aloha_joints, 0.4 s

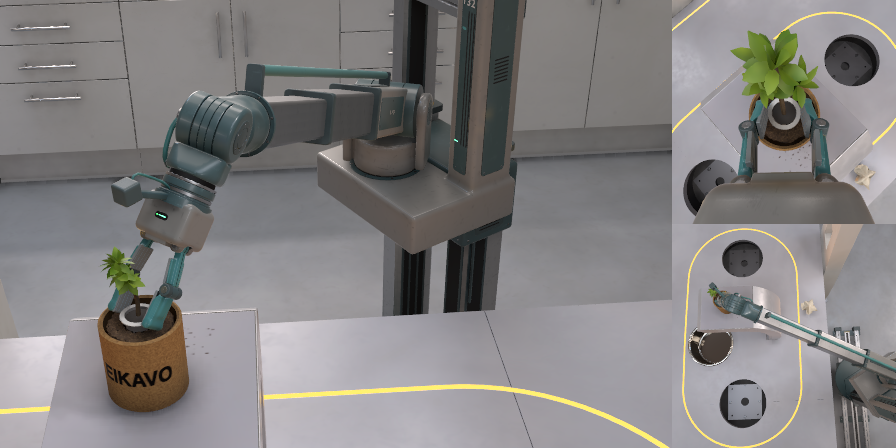R joints -40 114 277 268 -14 -75 -161, 902 636 526, 62 22 -75, 33 -95 0, 41. Torso joints 505. Base. Camera 1246 1538 1227, -48 -70 -53, -82 57 -1
[-0.690, 1.982, 0.277, 0.268, -0.240, -1.304, -2.802, 0.43, 0.505, 0.000, 0.000, 0.000]

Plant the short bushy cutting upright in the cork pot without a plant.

[-0.691, 1.982, 0.277, 0.267, -0.241, -1.304, -2.801, 0.96, 0.505, 0.000, 0.000, 0.000]
